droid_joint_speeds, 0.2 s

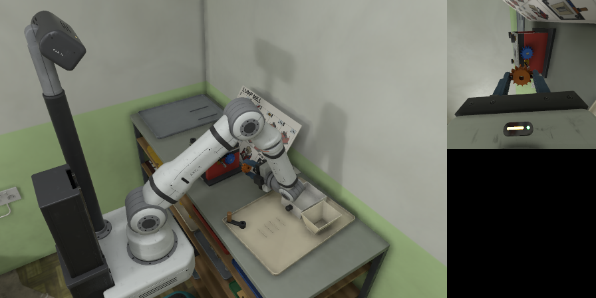R joints 13 44 111 66 88 -70, 510 102 140, -14 97 -20, 8 -19 -98, 47. Torso joints 493. Base. Camera -123 -750 1018, 42 68 -60, 85 -52 0

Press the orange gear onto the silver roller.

[-0.21, 0.28, 0.63, 0.83, 0.20, -0.81, 0.66, 0.000, 0.000, 0.000, 0.00]
